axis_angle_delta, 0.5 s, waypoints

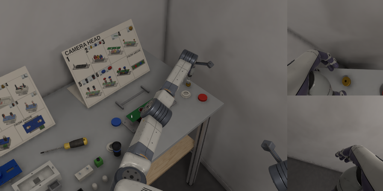R 519 42 274, 0 0 -100, 100 0 0, 96, tips 15 -12 123, 21 106 124, 4 106 125, -13 107 122, -28 104 102. L 552 810 66, 0 0 -100, -52 -85 0, 55, tips 15 -12 124, 24 -82 125, 7 -82 125, -10 -41 66, -21 -39 59. Base. Camera -17 -206 1097, 21 67 -72, 95 -30 0

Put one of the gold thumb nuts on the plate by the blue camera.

right position: 0.0 0.0 0.0
left position: 0.1 0.2 -2.2; rotation: -0.12 -0.99 0.12 0.6; gripper: 4.5; thumb: 0.0 -0.5 0.0; index: -0.1 0.5 0.0; middle: 0.0 0.5 0.0; ring: 0.0 0.0 0.0; little: 0.0 0.0 0.0
base: 0.0 0.0 0.0
